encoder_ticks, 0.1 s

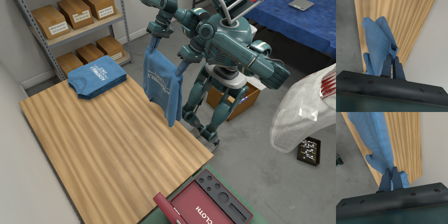R joints 127 33 -87 103 -82 96 -18, 457 -109 1242, 49 -1 -87, 87 -3 49, 7. L joints 124 37 -85 103 -80 87 -25, 466 96 1242, 48 -18 -86, 87 -2 50, 6. Torso joints 397. Base. Camera 946 595 1871, -39 -46 -80, -77 64 0
3497,2422,1054,3215,1112,3141,1840,7,3463,2467,1079,3216,1135,3038,1768,6,397,0,0,2048

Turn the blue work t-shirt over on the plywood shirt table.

3497,2424,1055,3216,1111,3141,1840,5,3463,2466,1079,3216,1134,3038,1769,5,398,0,18,2047
